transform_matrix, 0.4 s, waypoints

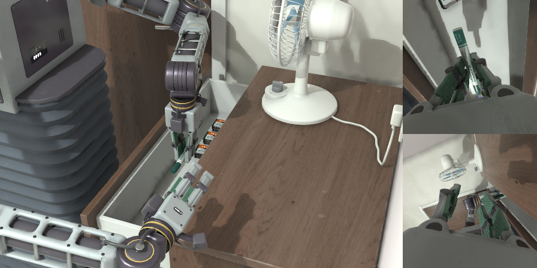R 623 -270 1067, 0 100 0, -58 0 -82, 50. L 471 30 897, 0 0 -100, 100 0 0, 15. Camera 972 -1040 1770, -32 76 -57, 93 38 -2
right matrix: 0.817 -0.577 0.003 0.623 -0.002 0.003 1.000 -0.270 -0.577 -0.817 0.001 1.067; gripper: 0.050
left matrix: -0.003 1.000 -0.005 0.471 1.000 0.003 0.000 0.030 0.000 -0.005 -1.000 0.897; gripper: 0.015

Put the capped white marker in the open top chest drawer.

right matrix: 0.817 -0.577 0.003 0.623 -0.002 0.003 1.000 -0.270 -0.577 -0.817 0.001 1.066
left matrix: -0.003 1.000 -0.002 0.470 1.000 0.003 -0.002 0.031 -0.002 -0.002 -1.000 0.862; gripper: 0.000
